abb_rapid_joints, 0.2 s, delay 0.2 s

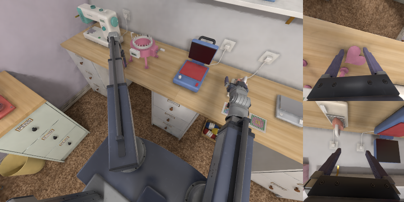R joints -3 -1 14 2 -21 -2, 693 -124 177, 93 7 -36, -7 100 0, 80. L joints 44 166 148 0 -90 -24, 576 668 21, 0 0 -100, -33 94 0, 62. Torso joints 576. Camera 33 43 715, 45 28 -85, 52 -85 0
T_ROB_R: MoveAbsJ [-3.5,-0.7,13.8,1.8,-20.9,-1.6], vmax, fine, tool0;
T_ROB_R: g_MoveTo 80.0;
T_ROB_L: MoveAbsJ [43.6,166.4,148.1,0.0,-89.6,-24.5], vmax, fine, tool0;
T_ROB_L: g_MoveTo 61.7;
Set_torso [576.4];

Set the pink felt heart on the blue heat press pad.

T_ROB_R: MoveAbsJ [-3.4,0.0,11.7,1.9,-20.8,-1.7], vmax, fine, tool0;
Set_torso [570.2];
